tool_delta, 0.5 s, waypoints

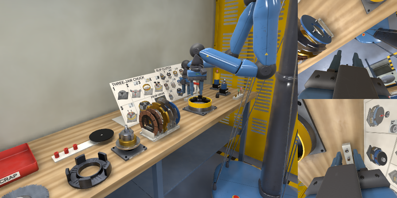R 273 460 1440, 0 100 0, -66 0 75, 38. L 239 315 974, -1 100 0, 100 1 -5, 38. Base. Camera 533, -2 33 95, 100 7 0

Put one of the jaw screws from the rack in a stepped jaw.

R500497530500500500490 L500500500 B500500500
